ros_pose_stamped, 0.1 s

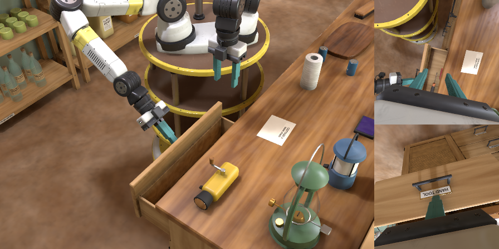R 573 -195 134, 54 54 -65, -71 71 1, 0. L 537 -13 359, 0 0 -100, 71 71 0, 54. Camera 1538 -243 1144, -72 7 -69, 13 99 -3
right_pose: {position: {x: 0.5727, y: -0.1948, z: 0.1342}, orientation: {x: -0.345, y: 0.839, z: 0.163, w: 0.387}}
right_gripper: {position: 0.0000}
left_pose: {position: {x: 0.5368, y: -0.0133, z: 0.3589}, orientation: {x: -0.382, y: -0.924, z: -0.002, w: 0.000}}
left_gripper: {position: 0.0537}

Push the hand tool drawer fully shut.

right_pose: {position: {x: 0.5832, y: -0.1839, z: 0.1343}, orientation: {x: -0.345, y: 0.839, z: 0.164, w: 0.389}}
left_pose: {position: {x: 0.5367, y: -0.0133, z: 0.3590}, orientation: {x: -0.382, y: -0.924, z: -0.002, w: 0.000}}
